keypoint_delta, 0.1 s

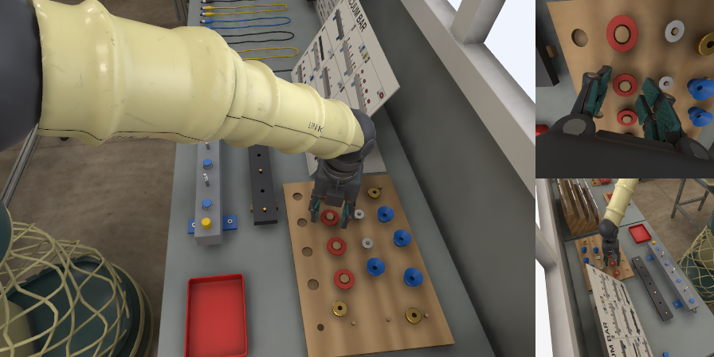R 117 632 388, 0 100 0, 97 0 -25, 50. Camera 668, -2 80 60, 100 3 0

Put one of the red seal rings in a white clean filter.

R500506500
